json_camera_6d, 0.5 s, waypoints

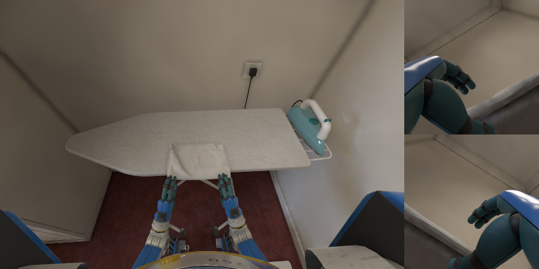R 75 190 645, -30 -74 60, 0 -63 -78, 64, tips 15 8 124, 21 86 125, 4 88 125. L -112 197 639, 21 -76 62, 0 63 77, 63, tips 15 -9 124, 21 -86 125, 4 -88 125. Base. Head -3 51. Camera 1492, 0 -63 -77
{"right": {"position": [0.075, 0.190, 0.645], "rotation": [-0.954, 0.235, -0.188, -0.003, -0.631, -0.776], "gripper": 0.064, "thumb": [0.015, 0.008, 0.124], "index": [0.021, 0.086, 0.125], "middle": [0.004, 0.088, 0.125]}, "left": {"position": [-0.112, 0.197, 0.639], "rotation": [0.978, 0.163, -0.131, -0.001, 0.633, 0.774], "gripper": 0.063, "thumb": [0.015, -0.009, 0.124], "index": [0.021, -0.086, 0.125], "middle": [0.004, -0.088, 0.125]}, "base": [0.000, 0.000, 0.000], "head": [-0.049, 0.887]}

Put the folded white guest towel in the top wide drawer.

{"right": {"position": [0.073, 0.163, 0.658], "rotation": [-0.954, 0.236, -0.188, -0.004, -0.632, -0.775], "gripper": 0.059, "thumb": [0.015, 0.010, 0.124], "index": [0.021, 0.085, 0.125], "middle": [0.004, 0.084, 0.125]}, "left": {"position": [-0.113, 0.170, 0.653], "rotation": [0.978, 0.163, -0.131, -0.002, 0.634, 0.773], "gripper": 0.060, "thumb": [0.015, -0.009, 0.124], "index": [0.021, -0.084, 0.125], "middle": [0.004, -0.084, 0.125]}, "base": [0.000, 0.000, 0.000], "head": [-0.049, 0.887]}
